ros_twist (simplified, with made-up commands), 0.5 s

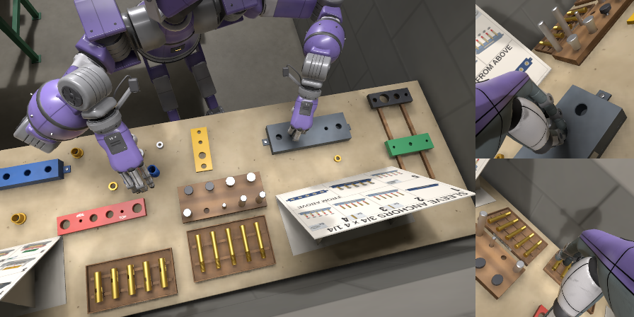R 480 -227 249, 0 0 -100, 100 0 0, 96, tips 15 -12 123, 21 106 124, 4 106 125, -13 107 122. L 489 238 55, 7 -1 -100, -82 57 -6, 4, tips 16 -38 123, 23 -49 123, 5 -64 128, -10 -43 56. Base. Camera 748 -120 920, -27 16 -95, 41 91 4

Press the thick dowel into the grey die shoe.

right_twist: {linear: {x: 0.000, y: 0.000, z: 0.000}, angular: {x: 0.00, y: 0.00, z: 0.00}}
right_gripper: {position: 0.096}
right_thumb: {thumb_x: 0.000, thumb_y: 0.000, thumb_z: 0.000}
right_index: {index_x: 0.000, index_y: 0.000, index_z: 0.000}
right_middle: {middle_x: 0.000, middle_y: 0.000, middle_z: 0.000}
right_ring: {ring_x: 0.000, ring_y: 0.000, ring_z: 0.000}
left_twist: {linear: {x: 0.000, y: -0.001, z: 0.001}, angular: {x: 0.00, y: 0.00, z: 0.00}}
left_gripper: {position: 0.034}
left_thumb: {thumb_x: -0.001, thumb_y: 0.033, thumb_z: 0.003}
left_index: {index_x: 0.003, index_y: -0.045, index_z: 0.003}
left_middle: {middle_x: 0.002, middle_y: -0.019, middle_z: -0.004}
left_ring: {ring_x: 0.000, ring_y: 0.004, ring_z: 0.013}
cmd_vel: {linear: {x: 0.000, y: 0.000}, angular: {z: 0.000}}
